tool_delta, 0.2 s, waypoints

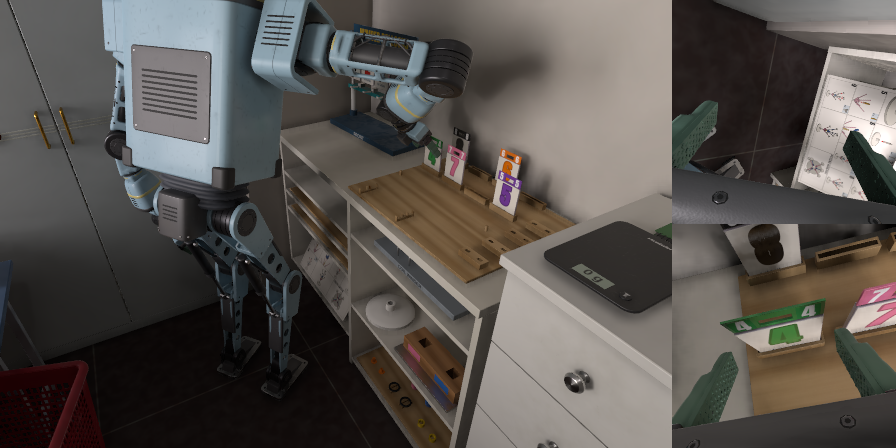R 264 557 1271, 57 76 32, 48 0 -88, 85. L -533 994 1411, 45 80 39, 72 -58 37, 110. Base. Camera 1435, -1 55 84, 100 3 0

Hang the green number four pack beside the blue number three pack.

R498500512500499499500 L500500500 B500500500
